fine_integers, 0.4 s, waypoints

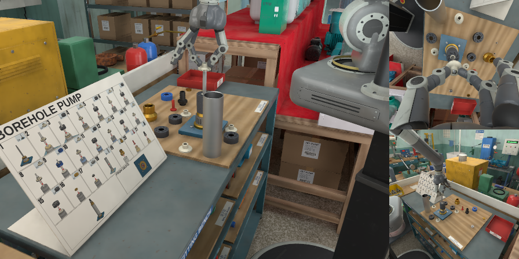R 480 144 268, 5 3 -100, 83 55 6, 15, tips 0 -20 175, 30 96 175, 0 18 177, -30 97 175. Base. Camera -238 860 546, 65 -60 -47, -68 -73 0
48025,14414,26832,14727,27430,757,1469,0,-1963,17546,3034,9606,17524,0,1836,17736,-3034,9694,17510,0,0,0

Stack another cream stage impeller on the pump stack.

48013,14434,21466,15129,27252,721,108,0,-1471,17357,3034,9692,17508,0,1072,17455,-3034,9721,17494,13,1,1
